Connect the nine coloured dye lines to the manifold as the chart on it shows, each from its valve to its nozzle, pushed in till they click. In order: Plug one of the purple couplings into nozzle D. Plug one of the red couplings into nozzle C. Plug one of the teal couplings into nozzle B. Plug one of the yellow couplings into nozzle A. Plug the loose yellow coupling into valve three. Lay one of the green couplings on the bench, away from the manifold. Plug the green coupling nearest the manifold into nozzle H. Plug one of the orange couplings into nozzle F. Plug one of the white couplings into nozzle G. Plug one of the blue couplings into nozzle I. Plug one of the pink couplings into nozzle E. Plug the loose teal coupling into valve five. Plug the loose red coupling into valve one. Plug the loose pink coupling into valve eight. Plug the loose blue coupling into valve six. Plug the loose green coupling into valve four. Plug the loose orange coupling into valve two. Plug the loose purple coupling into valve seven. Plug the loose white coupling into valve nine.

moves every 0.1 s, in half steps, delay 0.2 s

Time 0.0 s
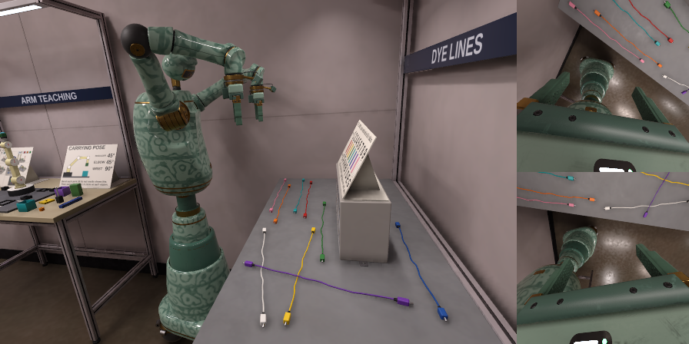C516 R481524496501600500512500401110e414456471 L498533593500600500512500401110e467479659

hold
B501497500
B505489499
R500500497 B510478498
L503500492 B515467497
B520457496
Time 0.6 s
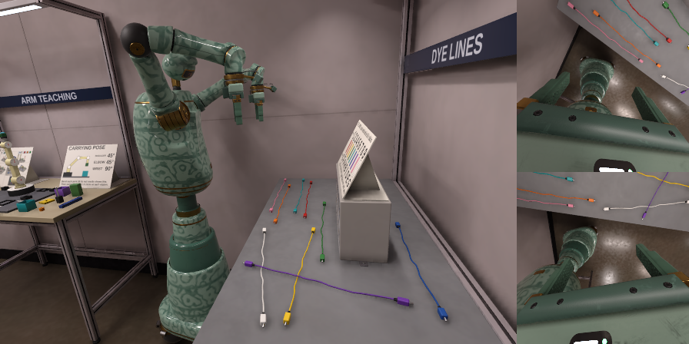C516 R483524491501600499512499401110e416456466 L502533588500600499512499401110e470479654

B523449495
R501500498 L501500498 B526443495
B527440495
B528439495
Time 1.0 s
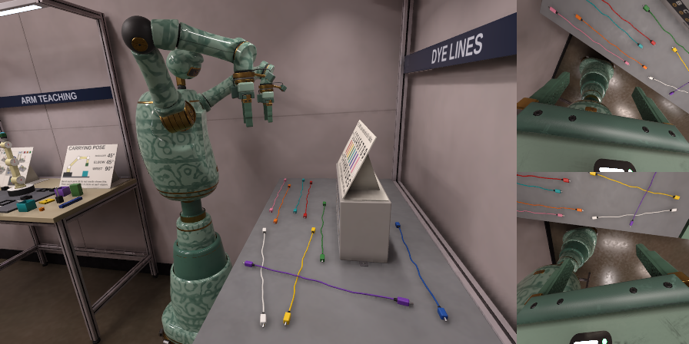C516 R493524472501600500511499401110e426457447 L513533568500600500510500401110e482479634

B527440495
B525445495
B522450496
B518459496
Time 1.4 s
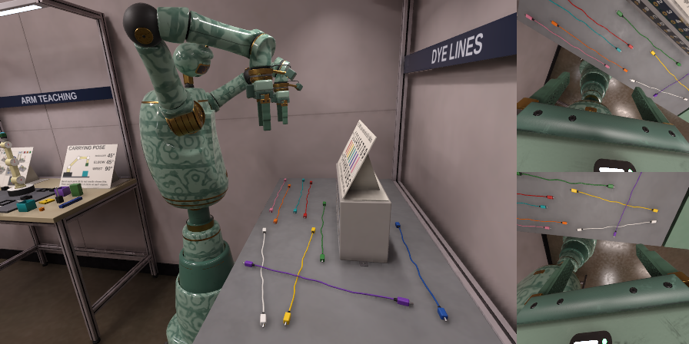C516 R508525444501600500509500400110e438457423 L528533540500600500509500400110e497479610

B514468497
B510480498
B505491499
hold
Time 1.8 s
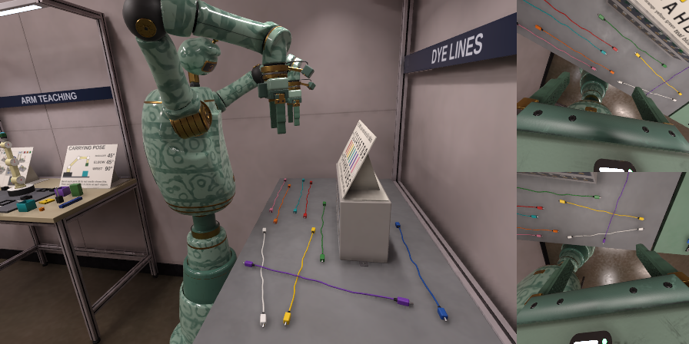C516 R513525432501600500508500400110e445457410 L534533528500600500508500400110e505479596

hold
hold
hold
hold
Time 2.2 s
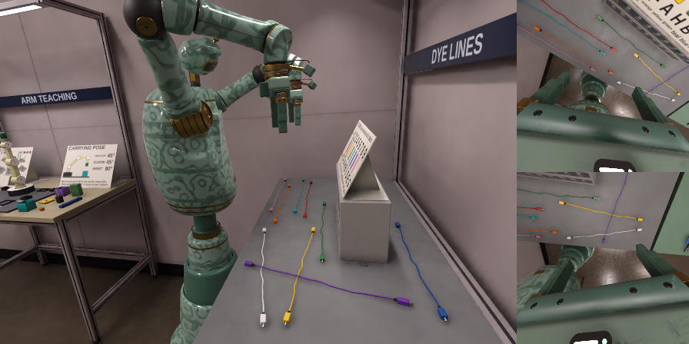C516 R513524433501600500508500400110e445456410 L534533529500600500508500400110e506479595

hold
hold
hold
hold
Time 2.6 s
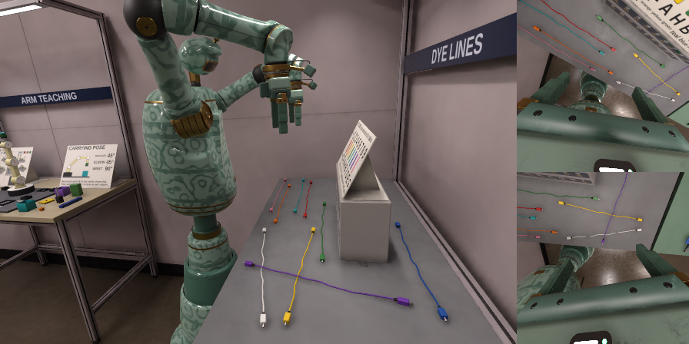C516 R513524433501600500508500400110e445457410 L534533529500600500508500400110e506479595

hold
R500524490500502497460e502528471
R503552480498506493460e504560441
R504578468498508489460e503578430
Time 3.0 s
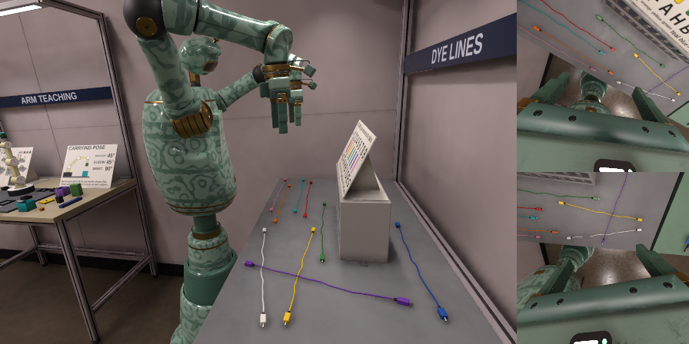C516 R513526432501600499508499400103e445458408 L534533529500600500508500400110e506479595

R507592460498510486460e499574442
R507600460498510486467e495566454
R506600462498510486500e495558464
R506598459496512485500e494552471
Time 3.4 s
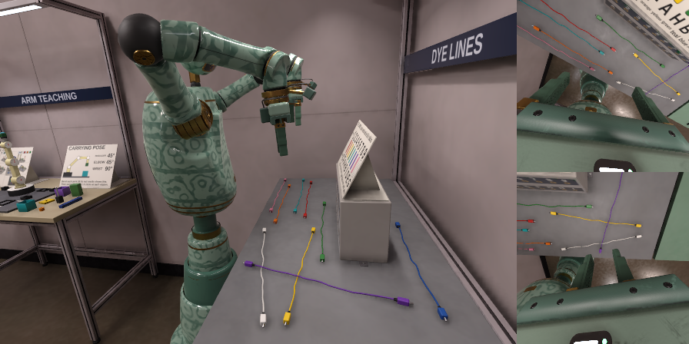C516 R515548423511599498500498400030e445474395 L534533529500600500508500400110e506479595

R505598456495512486500
R505600456497510488500
R507600458498510486500
R507600458496512485500
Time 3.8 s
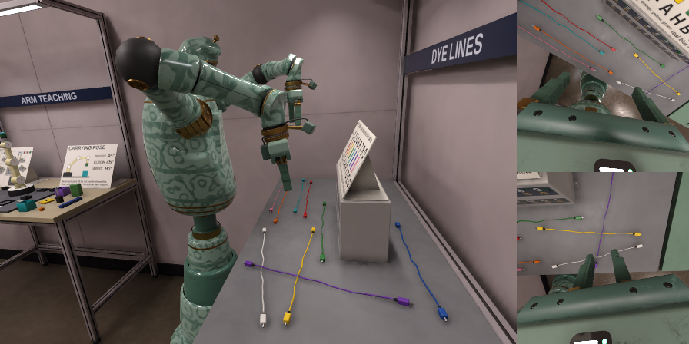C516 R516566415518598495493496400030e446484389 L534533529500600500508500400110e506479595

R507598458496512485500
R512598457496512485500
R524590455495512484500
R557562460496514482500
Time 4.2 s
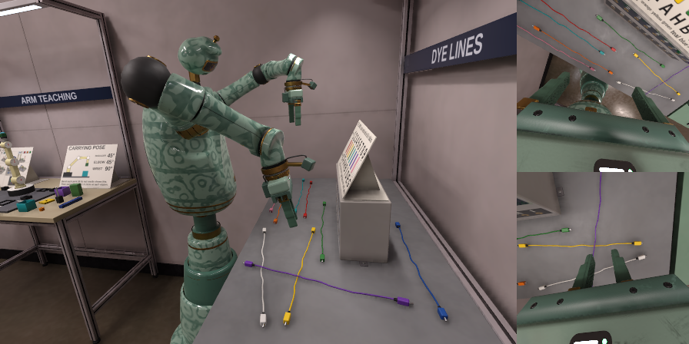C516 R518587407528596492484496401030e449494386 L534533529500600500508500400110e506479595

R590534467496516482500
R609516471494516481500
R610510473494514481500
R613506472494514481500
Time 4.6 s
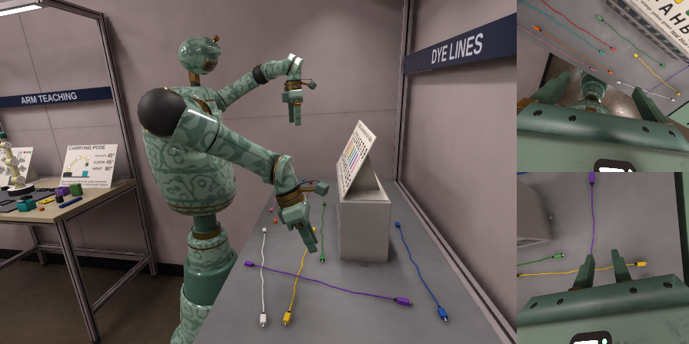C516 R537597399540591485472496404030e456510384 L534533529500600500508500400110e506479595

R612508474496516482500
R612512474497516480500
R606522475496514479500
R591546475495512484500
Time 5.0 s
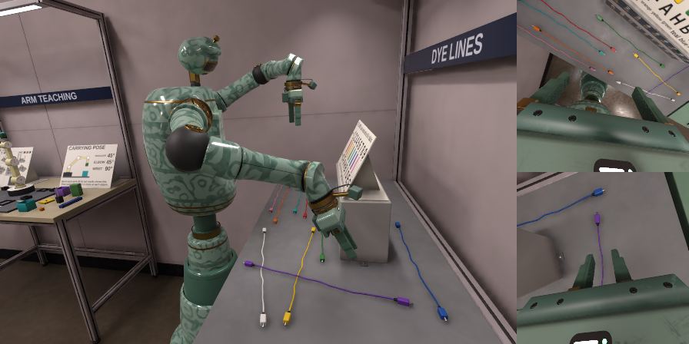C516 R558600395547586480463498407030e466529386 L534533529500600500508500400110e506479595

R573568479495512486500
R549566484497508488500
R533550490497506490500
R516526492
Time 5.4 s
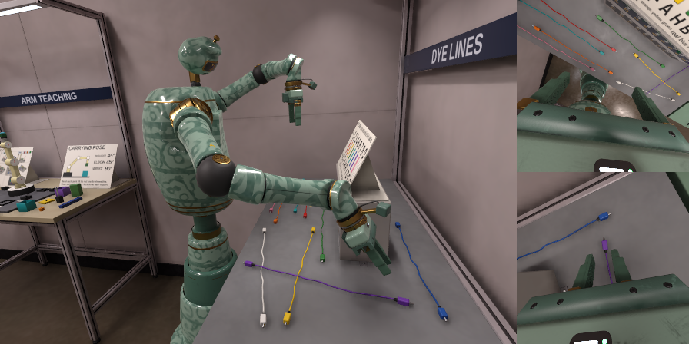C516 R574612391554580474456500410030e476545395 L535533529500600500508500400110e506479595

hold
hold
hold
hold
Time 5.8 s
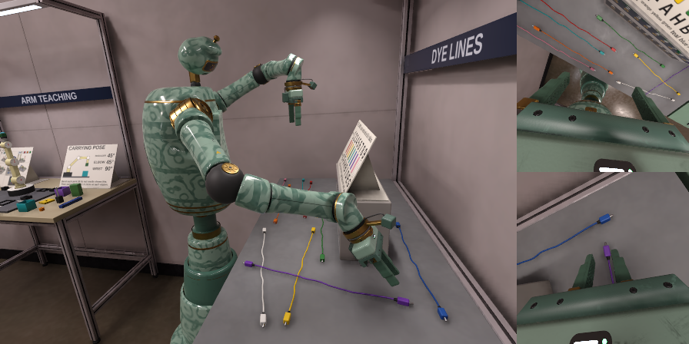C516 R576616390555579473455500411030e478548397 L534533529500600500508500400110e506479595

hold
R500496497
hold
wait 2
R502514497
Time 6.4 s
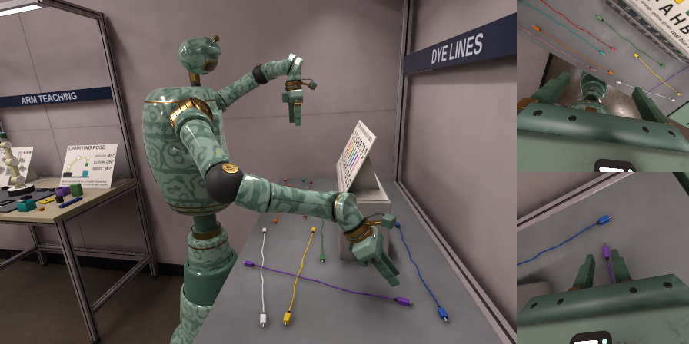C516 R576615390555579472455500411030e478548397 L534533529500600500508500400110e506479595

R506532495
R512548491500502500500
R514552491
R512544491500502497500
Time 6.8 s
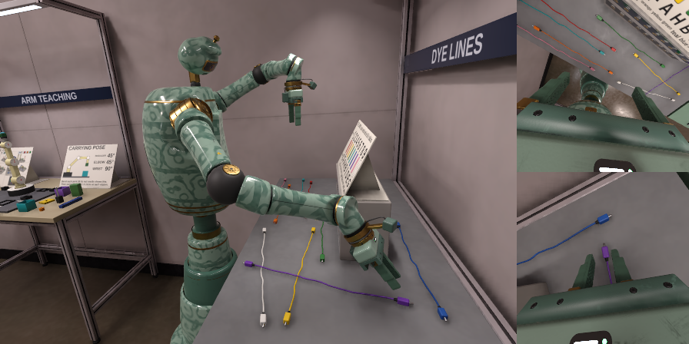C516 R577620389555579473455500411030e480551400 L534533529500600500508500400110e506479595

R506530495
R502514497
hold
hold
